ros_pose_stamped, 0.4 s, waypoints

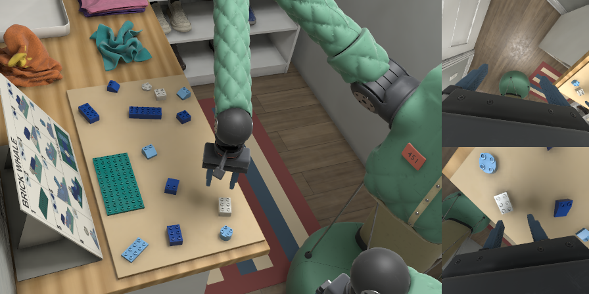R 573 -319 83, 0 -1 -100, 73 -69 0, 50. L 720 150 240, 0 0 -100, 0 -100 0, 110. Camera 1238 229 1134, -52 -45 -73, -75 64 14
right_pose: {position: {x: 0.5727, y: -0.3192, z: 0.0830}, orientation: {x: 0.918, y: 0.396, z: -0.003, w: 0.002}}
right_gripper: {position: 0.0497}
left_pose: {position: {x: 0.7196, y: 0.1503, z: 0.2398}, orientation: {x: -1.000, y: 0.000, z: 0.001, w: 0.001}}
left_gripper: {position: 0.1100}

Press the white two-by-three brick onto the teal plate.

right_pose: {position: {x: 0.5752, y: -0.2838, z: 0.0644}, orientation: {x: 0.903, y: 0.430, z: 0.000, w: -0.001}}
left_pose: {position: {x: 0.7195, y: 0.1501, z: 0.2400}, orientation: {x: -1.000, y: 0.000, z: 0.000, w: 0.001}}
